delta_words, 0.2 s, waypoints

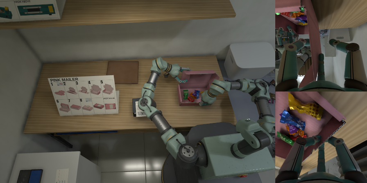R 406 1148 560, -11 99 4, 10 5 -99, 0, tips 0 -8 145, 4 5 145, -5 4 145. L 304 1050 735, 87 50 -4, -19 41 89, 54, tips 0 34 146, 31 -20 147, -30 -17 147. Base. Camera 1192, -3 86 50, 100 4 0

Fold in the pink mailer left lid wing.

R right 1 down 10 near 1 tipnear 1 open 39t500527481i468480468m532480468 L left 15 down 2 near 10 tipnear 12 ccw 10 close 3t500500499i497503499m501499499 B500500500
